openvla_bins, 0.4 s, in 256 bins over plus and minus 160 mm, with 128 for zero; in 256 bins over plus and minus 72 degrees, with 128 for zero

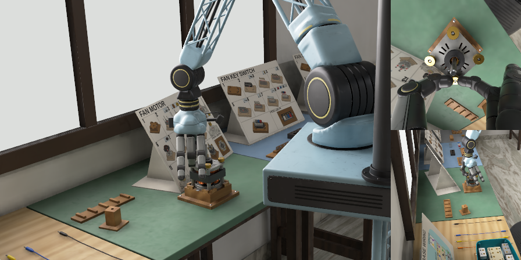R -9 103 1782, 5 96 29, -1 29 -96, 7, tips 0 -17 155, 30 114 166, 0 13 158, -30 113 167. Base. Camera 1524, -6 -96 -29

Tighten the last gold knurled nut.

127 126 128 128 128 128 32 128 116 132 128 136 122 128 146 135 128 136 121 128 128 128
